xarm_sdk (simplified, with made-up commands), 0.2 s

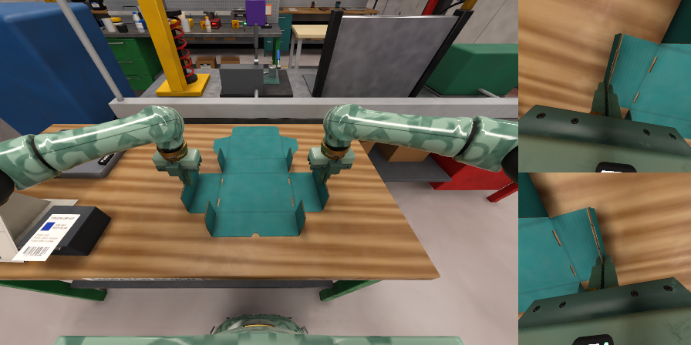R 502 -199 66, 0 -3 -100, 1 -100 3, 2. L 494 224 66, 0 3 -100, 1 -100 -3, 2. Base. Head 0 48. Camera 150 0 497, 66 0 -75, 0 -100 0
right.set_servo_cartesian([502.1, -199.4, 65.9, 178.3, -0.2, 0.8])
right.set_gripper_position(17)
left.set_servo_cartesian([494.2, 224.3, 65.7, -178.4, 0.1, 0.8])
left.set_gripper_position(16)
base.move(0.0, 0.0, 0.0)
head.move(0.0, 48.3)

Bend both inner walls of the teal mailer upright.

right.set_servo_cartesian([501.6, -199.4, 67.4, 178.2, -0.2, 0.8])
right.set_gripper_position(0)
left.set_servo_cartesian([494.7, 224.3, 66.2, -178.4, 0.1, 0.8])
left.set_gripper_position(1)
base.move(0.1, -0.1, 0.0)
